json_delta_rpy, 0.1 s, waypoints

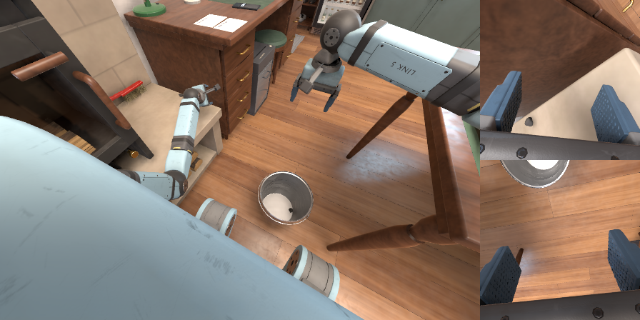R 608 42 744, 0 0 -100, 0 100 0, 94. L 719 557 520, 81 23 -53, -39 -46 -80, 75. Camera 129 33 1061, 48 26 -84, 47 -88 0

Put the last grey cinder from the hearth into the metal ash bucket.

{"right": {"position": {"x": 0.1, "y": -0.1, "z": 0.2}}, "left": {"position": {"x": 3.7, "y": 86.7, "z": -2.3}, "rotation": {"roll": -16.7, "pitch": -9.9, "yaw": 20.9}}}
